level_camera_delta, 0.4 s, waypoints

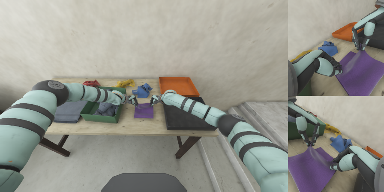R 55 555 473, -36 93 -6, -25 -3 97, 0, tips 12 32 106, 17 44 106, 3 43 106. L -56 557 474, 42 90 -8, -27 4 -96, 0, tips 13 -32 105, 19 -42 105, 4 -41 106. Base. Head 0 40. Camera 1429, 0 70 71, 100 0 0

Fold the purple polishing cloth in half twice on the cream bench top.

R504523527494500500500t502517494i499489496m501494497 L503519527496499501500t501485495i498509496m500505497 B500500500
